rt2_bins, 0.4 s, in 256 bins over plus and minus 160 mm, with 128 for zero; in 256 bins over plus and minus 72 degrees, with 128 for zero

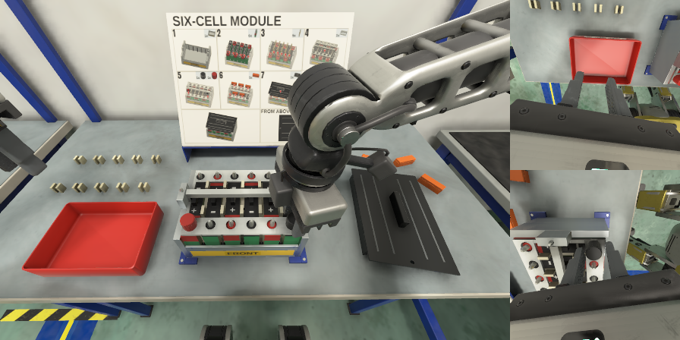R 280 -66 123, 0 0 -100, -97 -24 0, 33. L 319 342 218, 0 0 -100, -17 -99 0, 36. Base. Head 0 49. Camera 118 0 433, 66 0 -75, 0 -100 0

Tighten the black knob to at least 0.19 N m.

0 128 128 128 128 128 212 179 128 128 128 128 128 128 172 128 128 128 128 128
